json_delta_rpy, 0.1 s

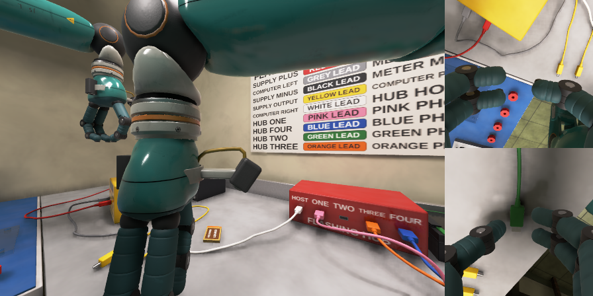R 254 174 50, 0 -1 -100, -84 -53 0, 24, tips 0 -21 146, 12 20 147, -12 20 147. L 296 475 202, 0 0 -100, 30 -95 0, 22, tips 0 20 130, 12 -19 130, -12 -19 130. Base. Head 36 0. Camera 172 53 189, 81 59 0, 59 -81 0

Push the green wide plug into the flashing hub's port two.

{"right": {"position": {"x": 0.5, "y": -0.6, "z": -5.2}}}
